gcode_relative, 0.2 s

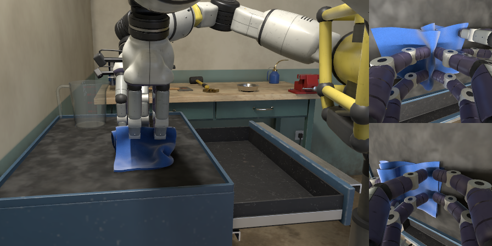R 692 66 994, -15 51 -84, 21 -82 -54, 8, tips 30 -17 234, 29 17 235, -29 17 235, -29 -17 234. L 625 171 1027, 13 -30 -94, 28 -90 33, 3, tips 29 17 233, 29 -12 231, -29 -14 232, -29 15 233. Camera 404 945 1242, 16 -96 -24, -99 -16 0

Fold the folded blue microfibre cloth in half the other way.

T1 G91 G1 X0.9 Y-1.0 Z0.2 A1.8 B0.9 C0.0 S14.6
T2 G91 G1 X2.8 Y-10.4 Z19.0 A-2.7 B-3.0 C-0.1 S0.0
